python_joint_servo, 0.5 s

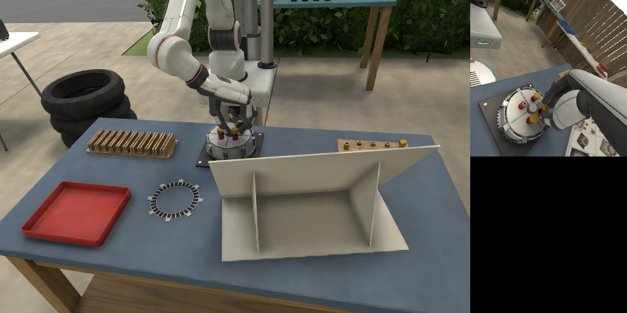R joints -1 24 93 5 99 -160, 551 127 107, 3 5 -100, -47 88 3, 20, tips 21 46 177, 33 87 178, 9 87 178, -14 57 94, -30 56 84. Torso joints 475. Base. Camera 1304 316 636, -75 -19 -64, -19 98 -7
arm.servo_j([-0.010, 0.424, 1.631, 0.094, 1.719, -2.797])
arm.gripper.move(0.020)
arm.move_thumb(0.021, 0.046, 0.177)
arm.move_index(0.033, 0.087, 0.178)
arm.move_middle(0.009, 0.087, 0.178)
arm.move_ring(-0.014, 0.057, 0.094)
arm.move_little(-0.030, 0.056, 0.084)
torso.move(0.475)
base.move(0.000, 0.000, 0.000)

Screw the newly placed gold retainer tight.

arm.servo_j([-0.022, 0.465, 1.582, 0.035, 1.789, -2.849])
arm.gripper.move(0.019)
arm.move_index(0.033, 0.086, 0.178)
arm.move_ring(-0.014, 0.058, 0.093)
arm.move_little(-0.030, 0.055, 0.084)
